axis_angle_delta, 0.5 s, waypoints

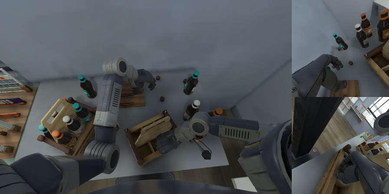R 211 -106 87, 9 5 -99, -36 93 1, 0, tips 15 36 125, 16 59 126, 6 44 74, -9 40 67, -21 39 59. L 477 -44 182, -1 1 -100, -41 91 1, 40, tips 15 -19 124, 24 -74 125, 7 -74 125, -10 -40 66, -22 -39 59. Base. Head -6 60. Camera 98 -8 774, 49 -5 -87, -10 -99 0

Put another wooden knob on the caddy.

right position: 0.1 -0.2 -0.9; rotation: -0.73 -0.21 -0.65 0.6; gripper: 0.4; thumb: 0.3 -0.2 0.0; index: -0.2 0.5 0.2; middle: 0.0 0.0 -0.1; ring: 0.0 0.0 -0.1; little: 0.0 0.0 0.0
left position: 1.7 -5.6 -3.9; rotation: -0.36 -0.91 -0.22 0.4; thumb: 0.0 0.0 0.0; index: 0.0 0.0 0.0; middle: 0.0 0.0 0.0; ring: 0.0 0.0 0.0; little: 0.0 0.0 0.0
base: 0.0 0.0 0.0
head: -0.1 0.0
